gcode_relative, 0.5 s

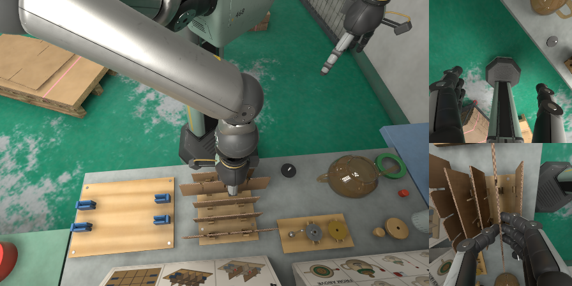R 408 -370 120, 0 0 -100, -77 63 0, 0, tips 0 -8 144, 23 7 147, 0 7 147, -23 7 147. L 405 67 270, 0 0 -100, 0 -100 0, 126, tips 0 76 145, 23 -74 147, 0 -74 147, -23 -74 147. Base. Camera 520 -529 673, -35 34 -87, 70 71 -1

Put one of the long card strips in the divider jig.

T1 G91 G1 X-17.2 Y-22.3 Z28.3 A0.0 B0.0 C0.0 S0.3
